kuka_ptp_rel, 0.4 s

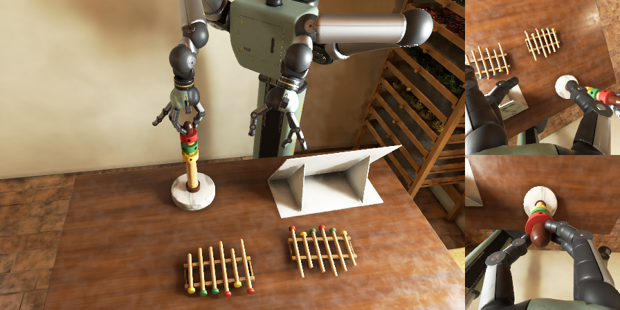R joints 135 -5 -137 82 -44 49 -144, 581 11 339, 3 0 -100, 80 -60 2, 27, tips 0 -25 145, 23 13 147, 0 20 146, -23 100 132. L joints 149 56 -128 125 -71 6 -93, 537 295 404, 50 0 -87, 33 -92 19, 81, tips 0 51 145, 23 -102 129, 0 -48 146, -23 -103 129. Torso joints 732. Base. Camera 1223 644 1036, -60 -42 -68, -59 81 2

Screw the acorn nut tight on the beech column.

R: PTP_REL {A1 -3.58, A2 0.53, A3 6.02, A4 -3.21, A5 -11.27, A6 -2.07, A7 28.37}
R: GRIP(10.1)
R: SET_thumb({thumb_x 0.0, thumb_y 7.9, thumb_z -2.9})
R: SET_index({index_x 0.0, index_y -6.2, index_z -2.7})
R: SET_middle({middle_x 0.0, middle_y -6.6, middle_z -2.4})
R: SET_ring({ring_x 0.0, ring_y -10.3, ring_z 7.3})
L: GRIP(81.5)
